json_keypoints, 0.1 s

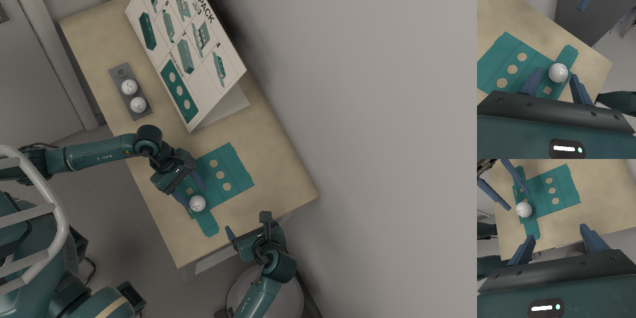R 460 -264 87, 25 59 -77, 92 -39 -1, 88. L 426 -111 53, 4 -68 -73, -100 -6 0, 54. Base. Camera 181 -340 1478, 27 14 -95, 68 -73 8
{"right": {"points": [430.0, -335.2, 179.0, 410.2, -243.3, 87.1, 509.2, -285.6, 86.4]}, "left": {"points": [421.6, -29.5, 140.4, 389.4, -113.6, 52.8, 463.4, -109.1, 52.6]}, "base": [0.0, 0.0, 0.000]}

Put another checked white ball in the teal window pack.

{"right": {"points": [430.0, -335.0, 179.2, 410.2, -243.1, 87.2, 509.2, -285.5, 86.5]}, "left": {"points": [429.2, 3.4, 164.0, 398.7, -81.0, 76.1, 472.5, -74.5, 75.5]}, "base": [0.0, 0.1, 0.000]}
